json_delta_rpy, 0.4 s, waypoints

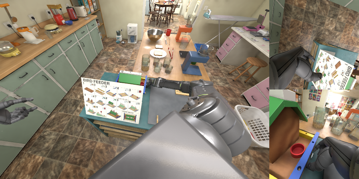R 524 -478 13, 33 32 -89, 69 -73 0, 25, tips 11 13 105, 12 66 105, 6 36 62, -9 34 55, -18 33 50. L 504 201 356, 22 -89 -40, 2 -41 91, 25, tips 13 -13 105, 13 -66 106, 6 -37 62, -8 -34 56, -18 -33 50. Base. Head -35 52. Camera 114 -44 685, 50 -35 -79, -57 -82 0

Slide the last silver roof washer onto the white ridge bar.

{"right": {"position": {"x": 6.1, "y": 5.8, "z": 0.1}, "rotation": {"roll": 0.1, "pitch": -0.1, "yaw": 0.1}, "grip": 0.32, "thumb": {"thumb_x": 3.1, "thumb_y": 0.0, "thumb_z": 0.0}, "index": {"index_x": 0.3, "index_y": -0.3, "index_z": 0.4}, "middle": {"middle_x": 0.0, "middle_y": -0.1, "middle_z": 0.0}, "ring": {"ring_x": 0.0, "ring_y": 0.0, "ring_z": 0.1}, "little": {"little_x": 0.6, "little_y": -0.2, "little_z": -0.2}}, "left": {"position": {"x": 0.1, "y": 0.1, "z": 0.0}, "grip": 0.32, "thumb": {"thumb_x": 0.1, "thumb_y": 0.1, "thumb_z": 0.0}, "index": {"index_x": 0.0, "index_y": -0.1, "index_z": 0.0}, "middle": {"middle_x": 0.0, "middle_y": 0.0, "middle_z": 0.1}, "ring": {"ring_x": 0.0, "ring_y": 0.0, "ring_z": -0.6}, "little": {"little_x": 0.1, "little_y": 0.0, "little_z": 0.1}}, "head": {"pan": 0.2, "tilt": 0.0}}
